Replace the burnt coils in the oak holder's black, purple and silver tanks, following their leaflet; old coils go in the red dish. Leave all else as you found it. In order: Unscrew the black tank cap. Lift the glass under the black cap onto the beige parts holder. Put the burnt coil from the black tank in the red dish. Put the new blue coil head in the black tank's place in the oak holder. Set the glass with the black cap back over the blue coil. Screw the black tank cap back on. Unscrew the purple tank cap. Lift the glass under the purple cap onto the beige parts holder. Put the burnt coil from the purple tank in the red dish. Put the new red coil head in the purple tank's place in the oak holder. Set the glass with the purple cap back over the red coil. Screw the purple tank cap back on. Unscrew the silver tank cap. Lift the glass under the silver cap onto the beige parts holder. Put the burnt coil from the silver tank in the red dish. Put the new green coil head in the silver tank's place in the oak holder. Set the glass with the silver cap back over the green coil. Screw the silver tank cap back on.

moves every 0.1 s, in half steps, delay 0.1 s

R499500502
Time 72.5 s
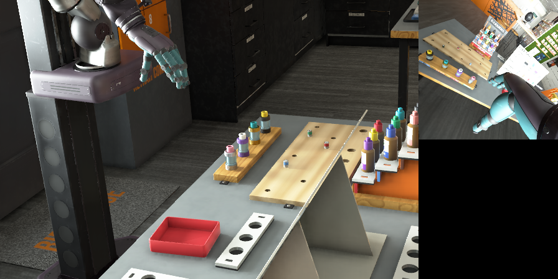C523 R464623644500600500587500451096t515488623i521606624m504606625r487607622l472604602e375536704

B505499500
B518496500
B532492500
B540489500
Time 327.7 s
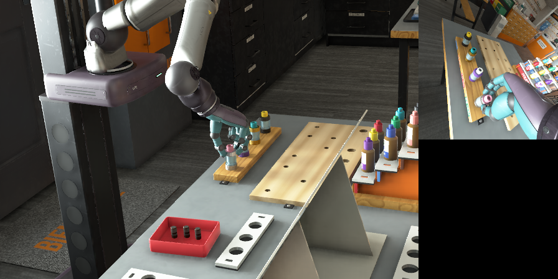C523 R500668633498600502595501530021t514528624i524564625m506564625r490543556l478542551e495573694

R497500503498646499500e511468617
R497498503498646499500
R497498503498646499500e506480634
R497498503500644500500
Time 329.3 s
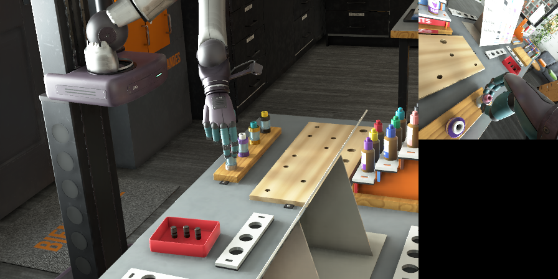C523 R500668634502600501504501400021t515529624i524565625m506565625r490543556l478542551e497567734

R498498499500492500500t502512497i499494498m500495498
R498500499500482500500t500502500i500499500m500499500
R496500498501466498500t500498500i500502500m500502500e473448448
R496500498501456498500t500497500i500504500m500504500
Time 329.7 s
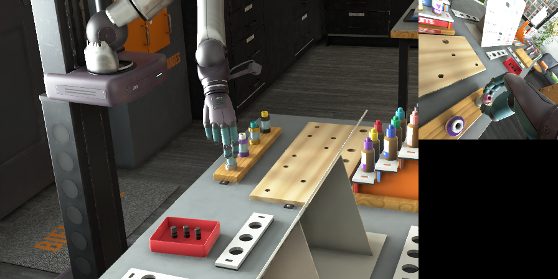C523 R500668634502600501509501400023t515527624i524566625m506565625r490543556l478542551e496565733

R496500498500448500500t500492500i500508500m500508500r500499501l500499501
R498498499500446500500t500491500i500508500m500509500r500499502
R498498499498444499500t500494500m500506500r500498506l501498505
R499498497498426499500i499502500r500499504l501499504
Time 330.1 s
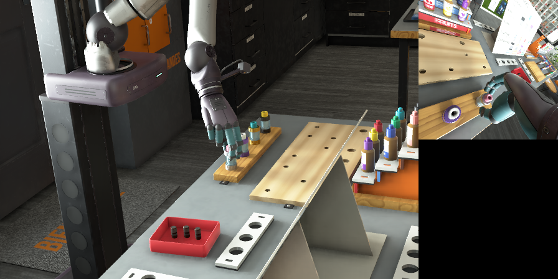C523 R500668634502600503535502406040t515519624i524574625m506574625r490542557l478541552e494561726

R496498498500398500500r500499507l501498503e516528430
R497498497500372500500l500500504
R497496497501356498500r500499503
R496498498501350498500r500500501e494530370
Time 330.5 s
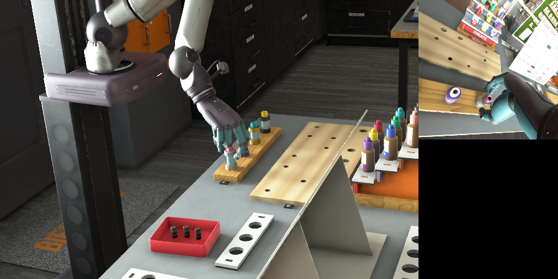C523 R500668633499600503579502438042t515518624i523575625m506575625r490540565l478539558e496565718

R496498500502350496500r500500501l501500501
R495498502503350499500
R495498502503350499500e492550405
R495498502502348501500
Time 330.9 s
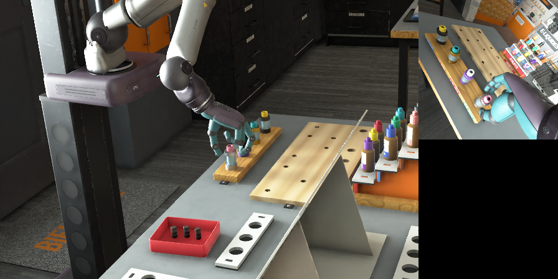C523 R500667633498600501599502515042t515518624i523575625m506575625r490540566l479539559e495569699

R495500502502348501500
R495500502502348501500
R495500502504350502500
R495500502504350502500e501528478
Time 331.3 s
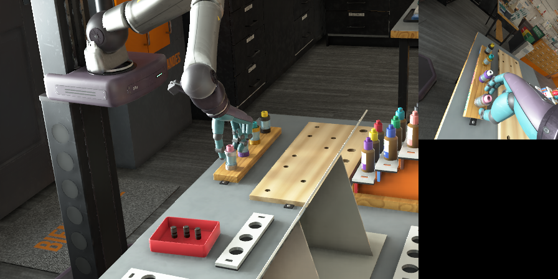C523 R500668633498600499556502583042t515518624i523575625m506575625r490540566l479539559e494577688

R497500501501350503500
R498498499500350500500e512512516
R498498499499350502500
R499498502499350502500e535516568
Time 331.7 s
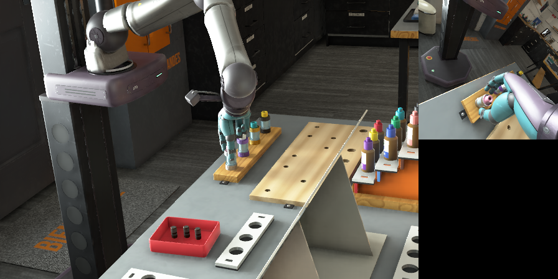C523 R500668633499600498478502598042t515518624i523575625m506575625r490540566l479539559e495582687

R499498502499348502500
R500498500499348502500e539508614
R498498499499348502500e542526641
R498498499499348502500e541544665
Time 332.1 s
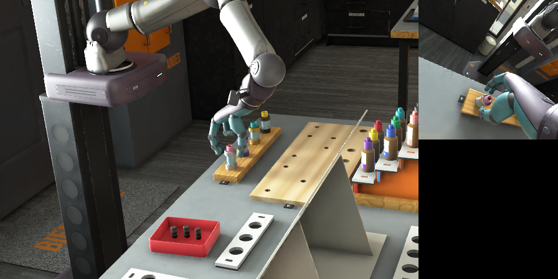C523 R500668634501600498414502551042t515518624i523575625m506575625r490540566l479539559e501583699

R498498499497350501500e530548673
R498494499497376503500e516540645
R498492499497422503500
R496494498497462503500
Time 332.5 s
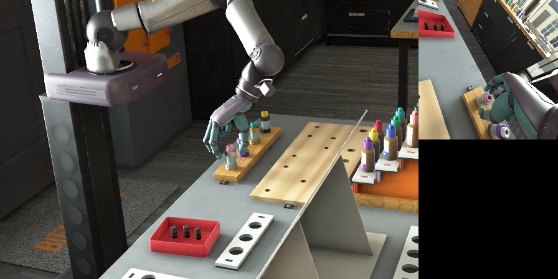C523 R500668634502600499403502477042t515518624i523575625m506575625r490540566l479539559e506589724

hold
hold
hold
R498500499500504500500t500507500i500494500m500494500
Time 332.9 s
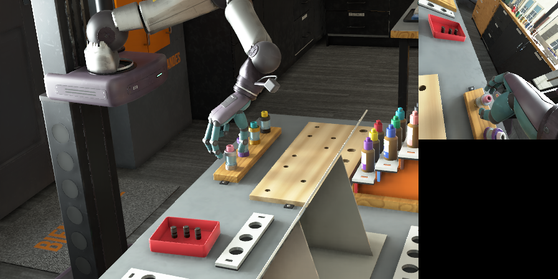C523 R500668634501600498405501468042t515518624i523575625m506575625r490540566l479539559e506590729

R498500499500508500500t500512500i500489500m500489500
R498500499500510500500t500511500i500489500m500489500
R498500499501514498500t500504499i500498499m500498499r500500499
R496500498501530498500t501510497i499498499m500499499r500500497l500500498
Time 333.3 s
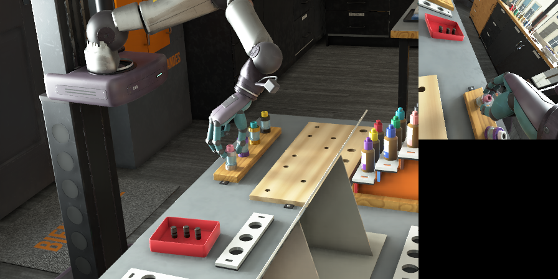C523 R500668634501600498404501471024t515527625i524566625m506565625r490540566l479539559e506590728

R498500499500552500500t502517494i499494498m500495497
R496500498500584500500t502518494i499493498r500500497l501500497
R496498498500614500500t503519495i499490498m499492498r500500497
R495498498500634500500m499492498r500500497l501501498
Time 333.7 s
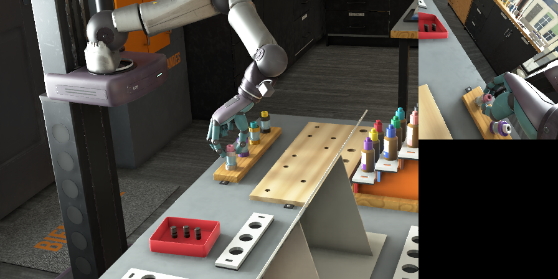C523 R501668634501600497400501500022t514529623i523566625m506565624r490540563l479539556e507592723

R495498498500642500500t504518495r500500497l500500498
R495500498502644501500t505519494r500500497l500500498e468486370
R494500499503646499500l500500498e451446369
R494498499503646499500m500494498r500501497l500501498e446436384
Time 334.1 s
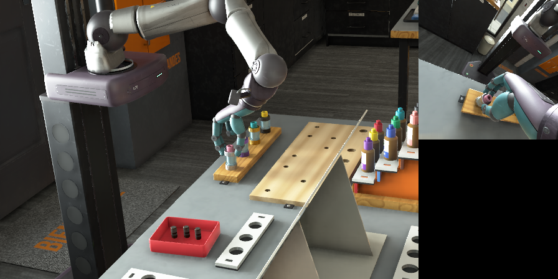C523 R501668634499600496427502569021t513529624i524565625m506564624r490540559l479540554e505594704

R494498499501648498500
R494498499501648498500
R496498500501648498500t506520494r500501499l500501499
R496498500503648499500
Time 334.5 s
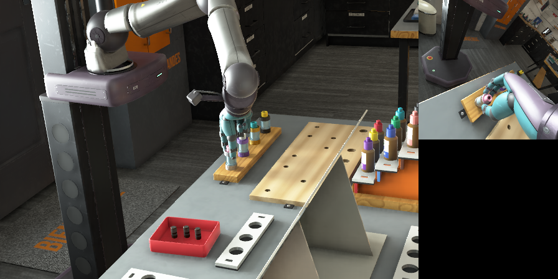C523 R500668633497600498498502600021t512528624i524564625m505564624r490541557l478541552e498585689

R494498499503646499500e486460502
R494498499503646499500t507519494r499502499
R495498502500646500500
R495500502500648500500
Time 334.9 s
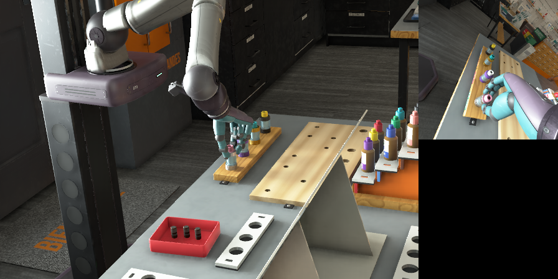C523 R500668633497600501569501572021t513529624i524565625m505564624r490542556l478541551e495579688

R494500504500648500500
R496500505500648500500e508456589
R497498503500646500500
R497500503500646500500
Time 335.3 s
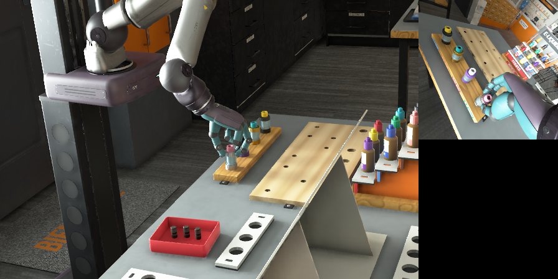C523 R500668633499600503600501501021t514529624i524565625m505564624r490543556l478541551e495571697

R497498503498646499500e510474629
R498498504498648499500
R498498504497644501500e494476622
R498498504498620499500
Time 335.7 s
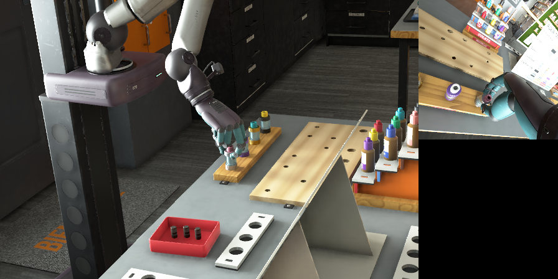C523 R499668633501600504571502430021t515529624i524565625m505563624r490543556l478541551e496566715

R498498504497592501500e480470555
R499498502497570501500
R502498501497558501500i498489496m500494497e488484523
R502498501498554499500e514526543
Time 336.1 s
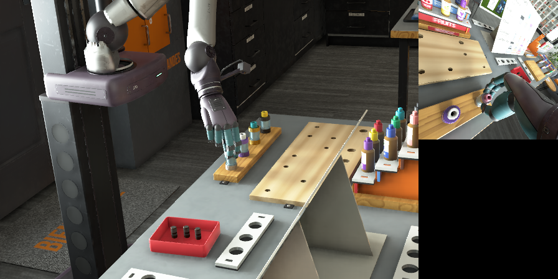C523 R499668634502600503523502403020t515529624i524566625m505563624r490543556l478541551e493560726

R503498499498544499500
hold
R501498498
hold
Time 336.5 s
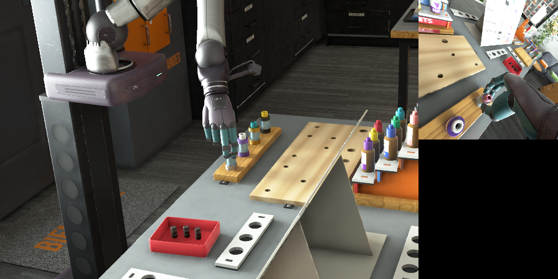C523 R500668634502600501505501400020t515529624i523566625m505563624r490543556l478541551e496565732

hold
hold
R498498499500492500500t503513496i499493498m501496498
R498498499500482500500t501504499i500498499m500499499
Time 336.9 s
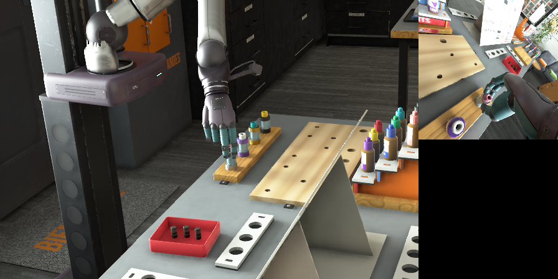C523 R500668634502600501504501400021t515529624i523566625m505563624r490543556l478541551e496566733

R497498501500468500500t500499500i500501500m500501500e469448451
R497498501500456500500t500497500i500503500m500503500
R497498501500450500500t500494500i500505500m500505500
R498498499500446500500t500491500i500509500m500510501r500499502l500499504e508512482
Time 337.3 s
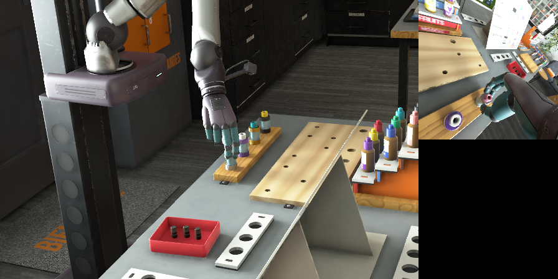C523 R499668634502600502521502402026t515526624i524569625m505566624r490543556l478541551e493560727

R498498499498446499500m501509501r500498506l500499503
R499498497498428499500i500502500m501505501r500499504l501498506
R498498499499400497500t500499501r501497504l501499504
R499498497501376498500r501498504l500500503e511528402
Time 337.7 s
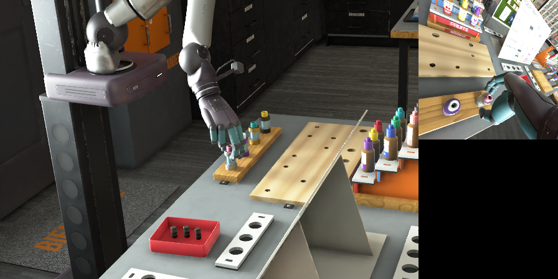C523 R500668634501600503551502414042t515518624i524576625m506576625r490541561l478539556e494562724

R497496497501360498500r500499503l500500502
R497496497501354498500
R496498500501352498500r500501501e493536379
R496498500501352498500r500501501l501500501
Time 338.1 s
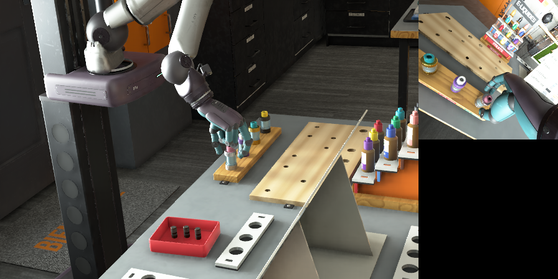C523 R500668633499600502596502471042t515519625i524575625m506575625r490539564l478539559e495566708

R495500502503354499500r500501502
R495500502503354499500r500500501
R494500504504354502500
R493500501502352501500e506558452
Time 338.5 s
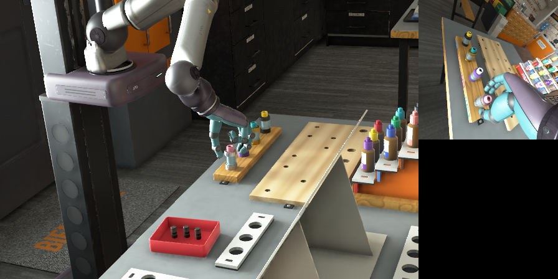C523 R500668633498600501587501549042t515519625i524575625m506575625r490540566l479539560e494573693

R495500502502352501500
R496500500502354501500e511548481
R497500501502354501500e504522491
R497498501501354503500
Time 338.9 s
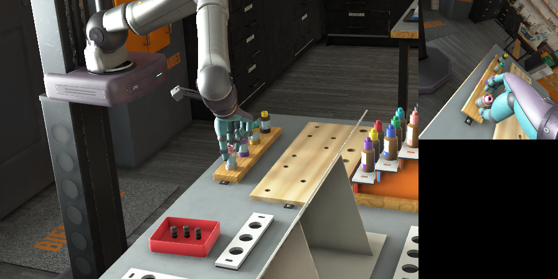C523 R500668634498600499525501597042t515519625i524575625m506575625r490540566l479539560e495581687

R498498499499354502500e516508527
R498498499499354502500
R500498500499354502500e534510576
R497498501499354502500
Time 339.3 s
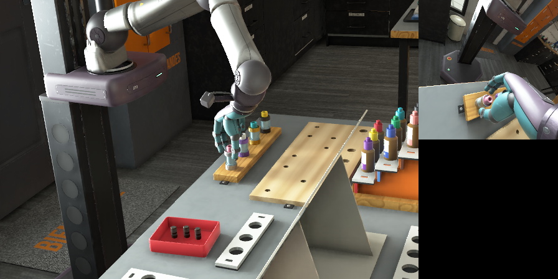C523 R500668634499600498449502586042t515519625i524575625m506575625r490540566l479539560e497582690

R499498502499354502500e539512625
R497496501499380502500e532514615
R498496499499422502500
hold
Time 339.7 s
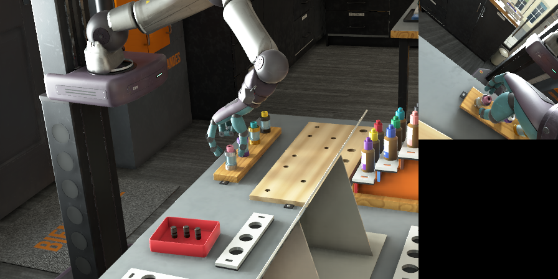C523 R500668634501600498404501529042t515519625i524575625m506575625r490540566l479539560e503583706

hold
hold
hold
hold
Re493486490
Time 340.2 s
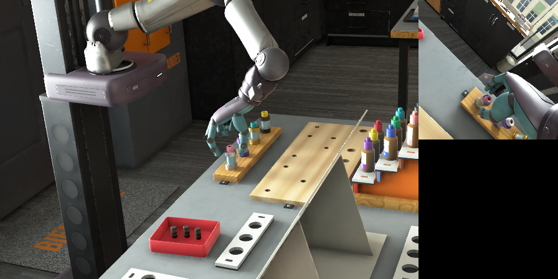C523 R500668634501600497402501520042t515519625i524575625m506575625r490540566l479539560e504584711

Re487470481
Re478454471
Rt500502499m500499500e474450464
R497500501500502500500t500513499i500489500m500489500e476458465
